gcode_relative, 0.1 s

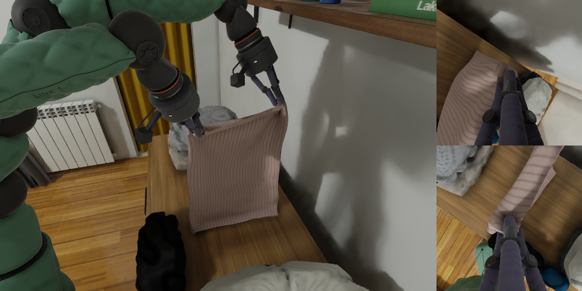R 345 514 363, -2 48 -88, 94 31 14, 8. L 474 691 394, 49 16 -86, 81 29 51, 9. Camera 632 164 645, -44 67 -59, 85 53 -3

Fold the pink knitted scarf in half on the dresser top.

T1 G91 G1 X0.0 Y0.0 Z0.0 A0.0 B0.0 C0.0 S4.8
T2 G91 G1 X0.0 Y0.0 Z0.0 A0.0 B0.0 C0.0 S8.4
